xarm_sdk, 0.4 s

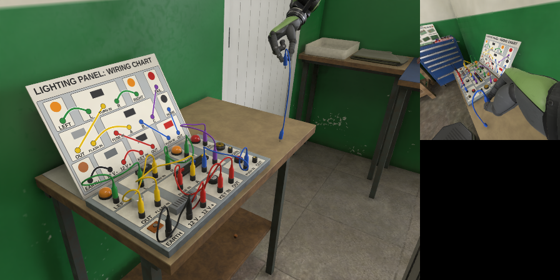R 338 -414 1089, -26 57 -78, 95 30 -10, 0, tips 15 37 124, 16 59 126, 7 46 63, -10 43 55. Camera 345 620 1332, 19 -86 -47, -98 -22 1
arm.set_servo_cartesian([337.7, -414.5, 1089.2, -173.0, -38.5, 102.9])
arm.set_gripper_position(1)
arm.move_thumb(15.2, 37.2, 123.7)
arm.move_index(15.5, 58.9, 126.4)
arm.move_middle(6.9, 45.6, 62.9)
arm.move_ring(-10.0, 42.9, 55.5)

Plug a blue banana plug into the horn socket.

arm.set_servo_cartesian([347.9, -396.0, 1079.0, -180.4, -43.9, 94.2])
arm.set_gripper_position(0)
arm.move_thumb(16.9, 50.3, 119.4)
arm.move_index(18.5, 44.2, 121.4)
arm.move_middle(6.8, 45.6, 63.0)
arm.move_ring(-10.0, 42.6, 55.9)
